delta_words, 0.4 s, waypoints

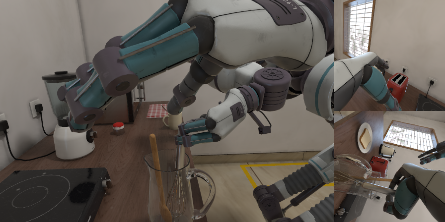R 16 202 445, -89 35 30, -34 -7 -94, 7, tips 25 37 134, 27 74 136, 9 56 79. L -28 56 211, -72 64 27, 56 29 78, 119, tips 21 14 152, 30 -130 154, 6 -130 154. Camera 467, -1 31 95, 100 4 0

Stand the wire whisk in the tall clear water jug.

R down 6 open 1t500499500i500501500m500500500 L right 0t500500500i500500500m500500500
